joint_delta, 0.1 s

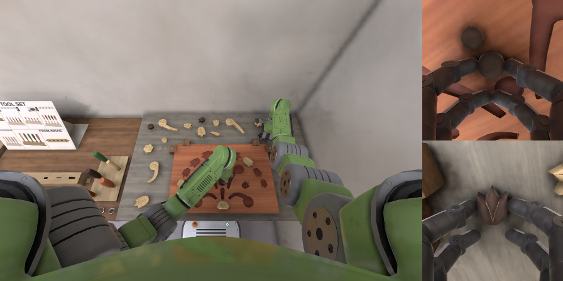R joints 14 39 -2 44 150 97 151, 600 -327 20, 0 -1 -100, 97 -24 0, 30, tips 18 -23 147, 18 23 147, -18 22 146, -18 -22 146. L joints -44 -16 36 79 138 121 -122, 340 -49 49, 2 0 -100, -56 -83 -1, 25, tips 18 19 146, 18 -22 146, -18 -8 142, -18 7 142. Torso joints 831. Base. Head 0 60. Camera 100 -1 841, 49 0 -87, 0 -100 0

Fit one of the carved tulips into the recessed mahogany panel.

R501499501501501503500481t500517493i500477490m500478491r500521491 L501500501498499504496504t500502500i500499500m500498500r500502500 B500500500
